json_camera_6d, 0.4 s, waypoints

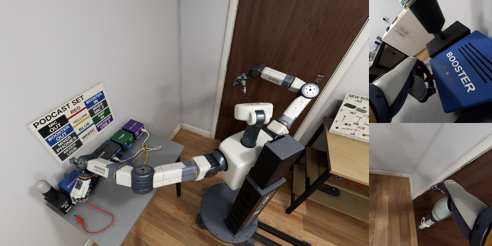R 427 -266 1335, 0 74 68, -45 -60 66, 96, tips 15 -12 123, 21 106 124, 4 106 125, -13 107 122, -28 104 102. L -531 394 911, 0 74 68, 39 -62 68, 2, tips 17 -35 105, 18 -58 107, 7 -45 63, -10 -43 56, -22 -42 51. Base. Camera 939, 0 -74 -68
{"right": {"position": [0.427, -0.266, 1.335], "rotation": [-0.893, 0.304, -0.333, -0.451, -0.603, 0.658], "gripper": 0.096, "thumb": [0.015, -0.012, 0.123], "index": [0.021, 0.106, 0.124], "middle": [0.004, 0.106, 0.125], "ring": [-0.013, 0.107, 0.122], "little": [-0.028, 0.104, 0.102]}, "left": {"position": [-0.531, 0.394, 0.911], "rotation": [-0.923, -0.262, 0.283, 0.386, -0.622, 0.681], "gripper": 0.002, "thumb": [0.017, -0.035, 0.105], "index": [0.018, -0.058, 0.107], "middle": [0.007, -0.045, 0.063], "ring": [-0.010, -0.043, 0.056], "little": [-0.022, -0.042, 0.051]}, "base": [0.000, 0.000, 0.000]}

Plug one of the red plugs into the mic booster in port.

{"right": {"position": [0.426, -0.266, 1.336], "rotation": [-0.893, 0.304, -0.333, -0.451, -0.603, 0.658], "gripper": 0.096, "thumb": [0.015, -0.012, 0.123], "index": [0.021, 0.106, 0.124], "middle": [0.004, 0.106, 0.125], "ring": [-0.013, 0.107, 0.122], "little": [-0.028, 0.104, 0.102]}, "left": {"position": [-0.547, 0.389, 0.918], "rotation": [-0.924, -0.257, 0.284, 0.383, -0.622, 0.683], "gripper": 0.000, "thumb": [0.020, -0.050, 0.097], "index": [0.022, -0.042, 0.097], "middle": [0.007, -0.044, 0.064], "ring": [-0.011, -0.044, 0.056], "little": [-0.021, -0.041, 0.051]}, "base": [0.000, 0.000, 0.000]}
